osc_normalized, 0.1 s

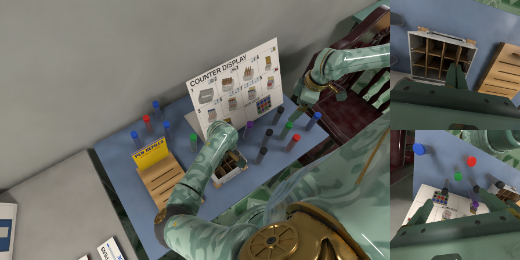R 329 -243 205, 11 8 -99, -56 83 0, 110. L 349 74 72, 0 0 -100, 0 100 0, 2. Base. Camera 103 323 893, 43 -27 -86, -56 -83 -2

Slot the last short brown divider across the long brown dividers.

[0.000, 0.000, 0.000, 0.000, 0.000, 0.000, -1.00, 0.000, 0.001, -0.028, 0.003, 0.006, 0.000, 1.00, 0.000, 0.000, 0.000]
